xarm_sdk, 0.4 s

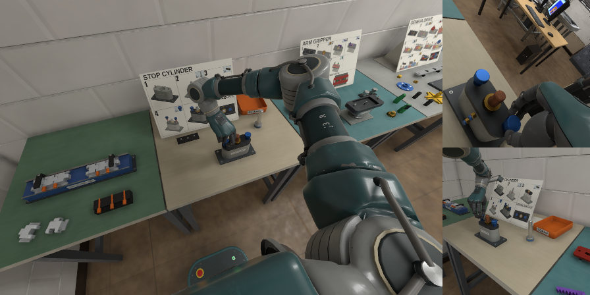R 512 -189 123, -1 0 -100, -90 -44 0, 20, tips 14 29 124, 24 63 125, 7 65 126, -10 43 56, -22 42 51. Base. Head -20 55. Camera 124 -30 670, 54 -19 -82, -34 -94 0
arm.set_servo_cartesian([511.6, -189.3, 122.8, 179.7, 0.2, -63.8])
arm.set_gripper_position(178)
arm.move_thumb(14.1, 29.2, 124.5)
arm.move_index(24.2, 63.3, 125.4)
arm.move_middle(6.8, 65.4, 125.6)
arm.move_ring(-10.0, 42.9, 55.9)
arm.move_little(-21.7, 41.6, 50.6)
base.move(0.0, 0.0, 0.0)
head.move(-20.1, 54.9)

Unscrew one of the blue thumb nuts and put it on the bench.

arm.set_servo_cartesian([511.7, -187.3, 128.3, 179.7, 0.3, -104.0])
arm.set_gripper_position(252)
arm.move_thumb(14.1, 24.5, 124.4)
arm.move_index(23.9, 69.2, 125.6)
arm.move_middle(6.8, 70.9, 125.5)
arm.move_ring(-10.1, 43.2, 55.7)
arm.move_little(-21.3, 41.7, 50.5)
base.move(0.0, -0.1, 0.0)
